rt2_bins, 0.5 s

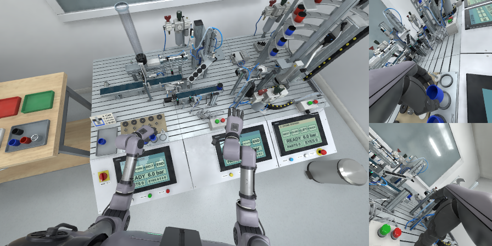R 523 -217 210, 56 -21 -80, 82 -2 57, 96, tips 15 -12 123, 26 105 124, 5 106 125, -16 106 122, -40 102 103. L 411 239 74, 2 -2 -100, -86 51 -3, 33, tips 15 -22 124, 23 -71 125, 5 -71 126, -12 -42 57, -28 -40 52. Base. Camera 216 6 886, 36 4 -93, 11 -99 0

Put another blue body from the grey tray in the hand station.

0 128 128 128 128 128 128 0 128 128 128 128 128 128 128 128 128 128 128 128 128 128 128 127 128 110 128 128 128 207 128 126 128 128 129 128 128 130 127 128 127 127 128 127 127 128 128 128
